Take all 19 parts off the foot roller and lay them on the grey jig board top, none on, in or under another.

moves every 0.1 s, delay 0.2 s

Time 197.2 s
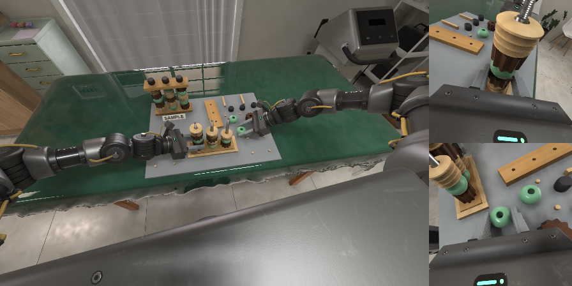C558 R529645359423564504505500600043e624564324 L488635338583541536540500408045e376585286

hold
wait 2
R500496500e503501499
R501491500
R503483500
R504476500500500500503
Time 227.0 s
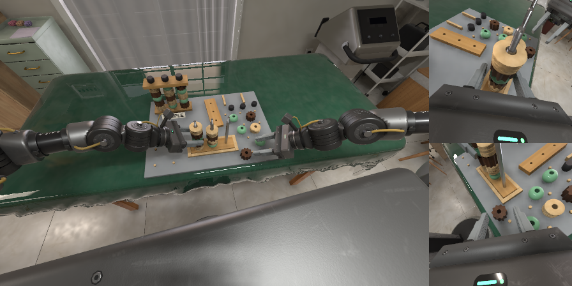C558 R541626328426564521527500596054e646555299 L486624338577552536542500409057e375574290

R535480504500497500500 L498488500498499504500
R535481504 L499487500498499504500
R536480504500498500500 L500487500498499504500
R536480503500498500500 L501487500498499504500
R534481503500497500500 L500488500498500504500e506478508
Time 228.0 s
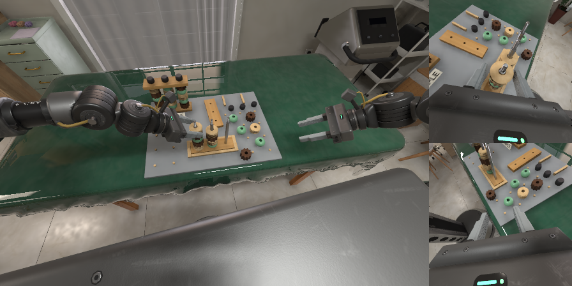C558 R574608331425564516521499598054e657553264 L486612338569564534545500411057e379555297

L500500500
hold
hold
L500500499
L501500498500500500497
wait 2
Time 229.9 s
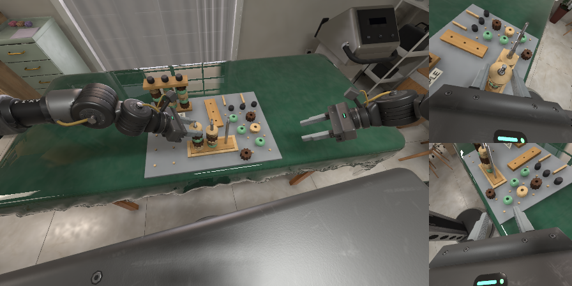C558 R575608331425565516520499598054e657553264 L486612338568564535545500411045e379555298

L500484500500500500497
L500479500500500500497
L500477500500500500497
L500477500500501500497
L501477500500500500497
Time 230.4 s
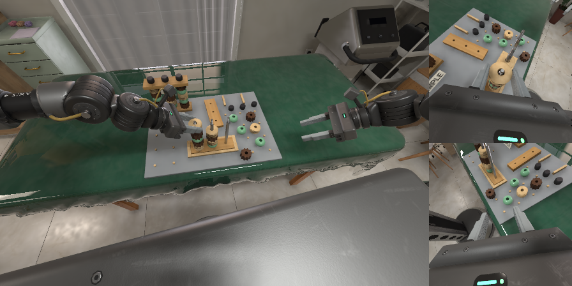C558 R575608331425565516520499598054e657553264 L486606338568564535545500411045e379551298

L501478503500500500497
L500483513500498500497
L499490527500496500497
L499500537500494500500e512497508
L499506542500493500500
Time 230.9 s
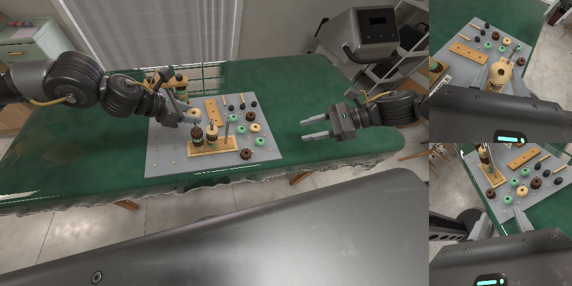C558 R575607331425565516520499598054e657553264 L486595342568564536547500411045e381542299

L498509545500492500500
L498511546501491500500
L499517543501492500497
L499523537500493500497
L500531531500494500497
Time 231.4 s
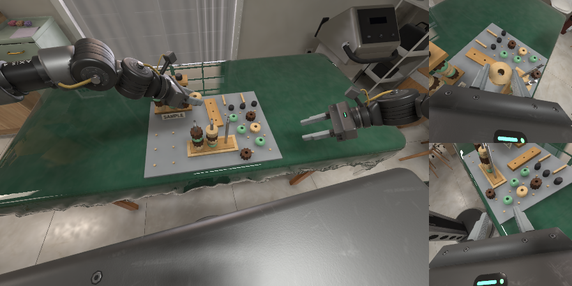C558 R575607331425565516520499598054e657553264 L486597361563565543556500417045e387543303

L500537524501496500497
L499542518501497500497
L499543513501498500497
L499542510500498500497e510526502
L500539508500498500497
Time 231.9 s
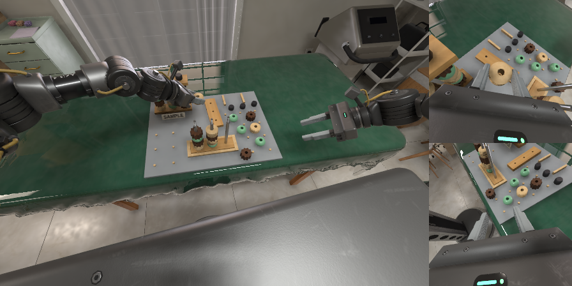C558 R575607331425565516520499598054e657553264 L486615377559565548563500423045e396558307

L500532505
L500527502
L499522501
L499519500
L499517500
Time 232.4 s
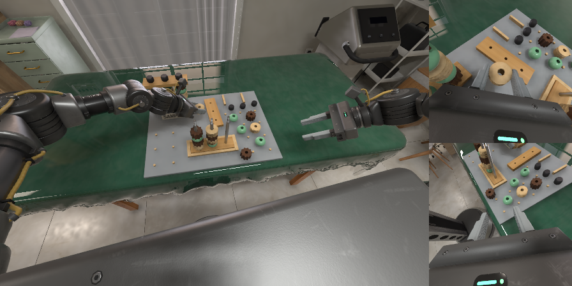C558 R575606331425565516520499598054e657553264 L486632380558565549565500424045e400568308

L500516500
L500513499
L501510499
L500506500
hold
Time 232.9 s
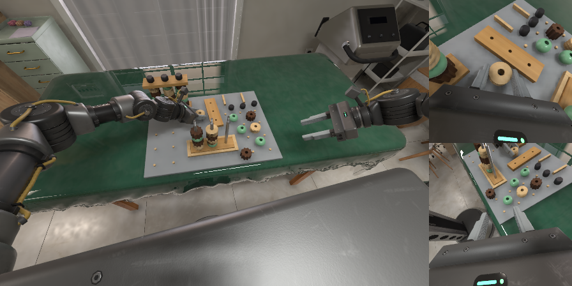C558 R575606331425565516520499598054e657553264 L486641380558565550565500424045e401573307

hold
L499501499500500500514
L499501499500500500509
L500501500
hold
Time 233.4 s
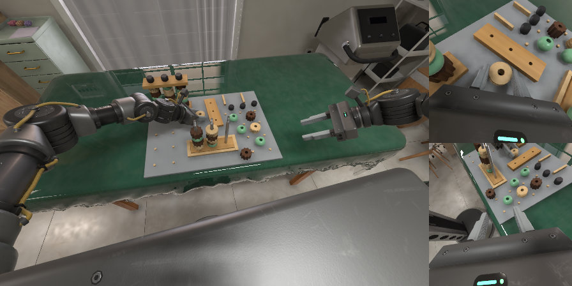C558 R575606331425565516520499598054e657553264 L485642380558565550565500424054e401573307

hold
hold
L499495499
L498489498
L496481497
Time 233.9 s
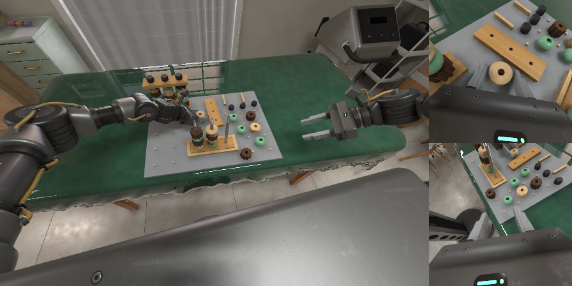C558 R575606331425565516520499598054e657553264 L486641380558564550565500424054e401573307

L494476494500500500505
L489473489500501500500
L486474483500503500500
L480477477500506500497
L477480471500508500500e467481484
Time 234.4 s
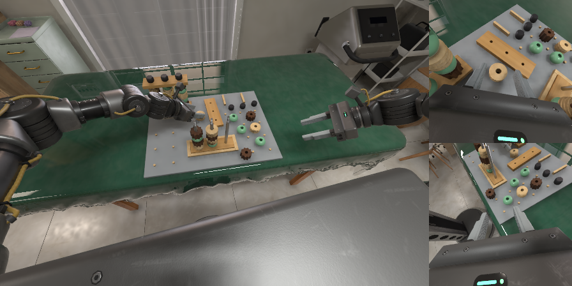C558 R575606331425565516520499598054e657553264 L481630376559564549564501423059e393565305

L476483467500508499500
L478484465499509499500
L483486462499508500500
L490486460500507500500
L498488459500505500500
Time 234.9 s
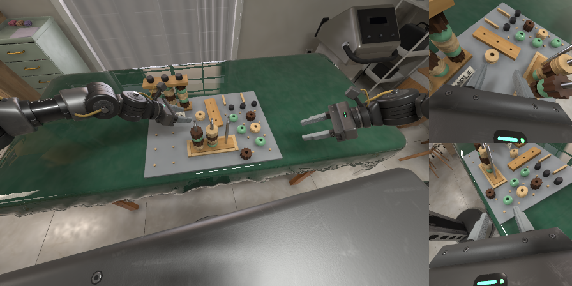C558 R575607331425565516520499598054e657553264 L471621361565564541554500416057e380559297

L503489459499504500500
L506490460499504500500e489492490
L508491463500503500500
L512494471500503500500
L517499480
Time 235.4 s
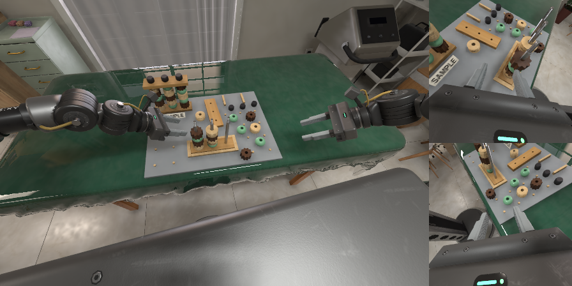C558 R575607331425565516520499598054e657554264 L471616341568564536547500412057e370556290

L519502493
L517505501
L514506505
L513506505
L512506506e512502510
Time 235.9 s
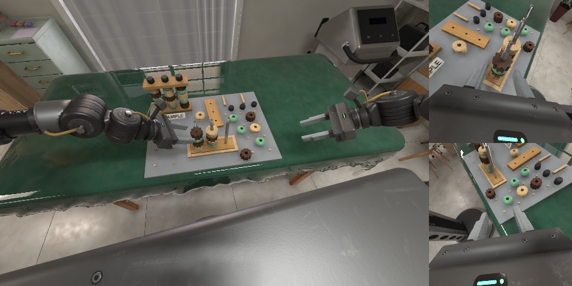C558 R575608331425565516520499598054e657553264 L480617335568564535545500411057e374557293

L512506507
L511504506
L509503505
hold
hold
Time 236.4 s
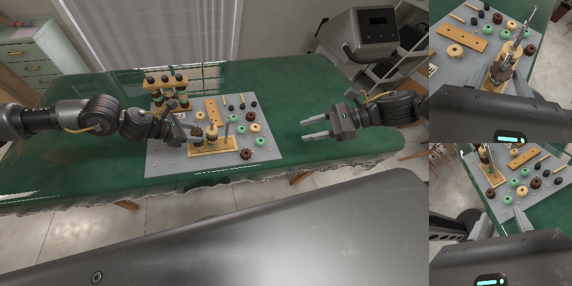C558 R575608331425565516520499598054e657553264 L485619338568564534545500411057e379558297

hold
hold
L501500499
L502500499500500500497
hold
hold
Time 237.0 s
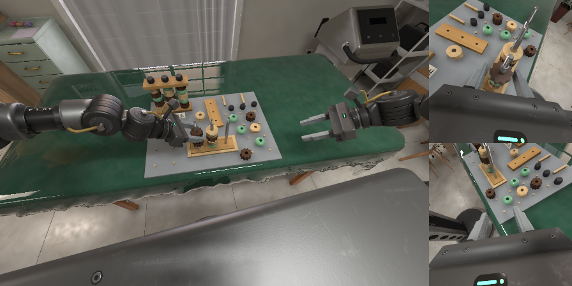C558 R575608331425565516520499598054e657553264 L486620338568564535545500411057e380559298

L500499500500500500497
hold
L500500500500500500497
hold
L500500499500500500497
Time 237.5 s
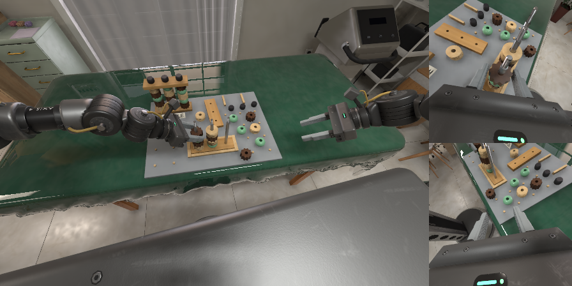C558 R575608331425565516520499598054e657553264 L487619338568564535545500411048e380559298

hold
L500500500500501500497
hold
L500499500500500500497
L500499500500500500497
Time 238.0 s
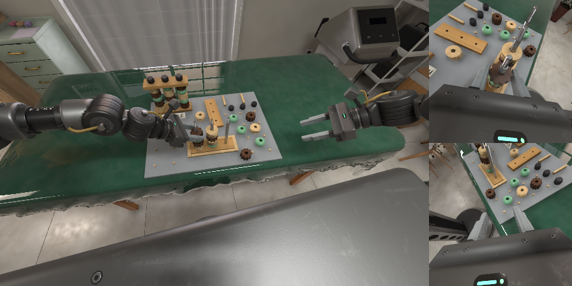C558 R575608331425565516520499598054e657553264 L487620338569564534544500410046e380559298

L500495499500500500497
L500490499500500500497
L500483499500500500497
L500479499500500500497
L500477499500500500497
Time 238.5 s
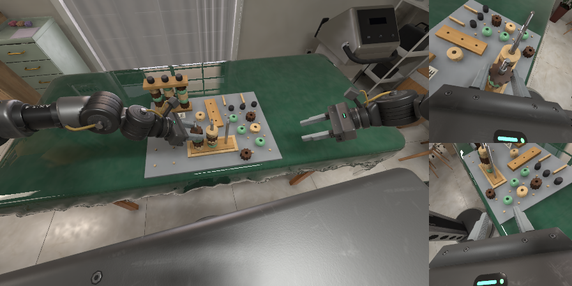C558 R575608331425565516520499598054e657553264 L487616338568564534545500411045e380556298

L500477499500500500497
L500477499500500500497
L500477498500500500497
L499477499500500500497e500479499
L499476500500500500497
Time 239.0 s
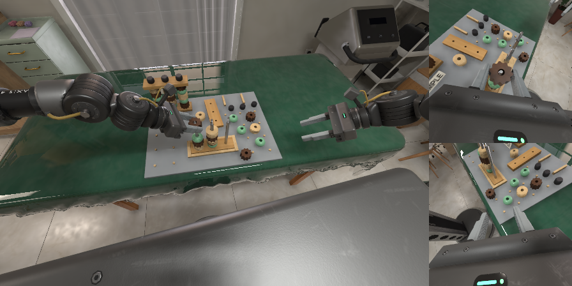C558 R575608331425565516520499598054e657553264 L487604337568564534545500411045e379547298

L499477503500501500497
L500479509500503500497
L498490521500506500497
L497499531500509500497
L497506537500511500500
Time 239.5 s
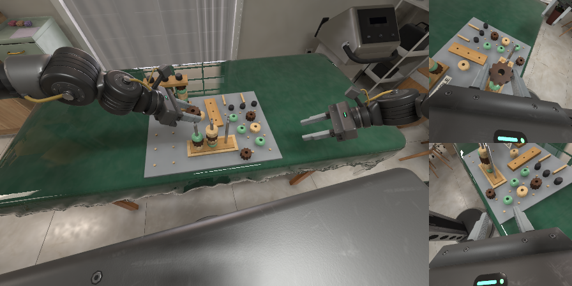C558 R575607331425565516520499598054e657553264 L486593341570564532541500409045e380538298

L497509537500511500500
L497517533500510500500
L497525527500509500500
L498535518500506500500e515517510
L499540510501503499500
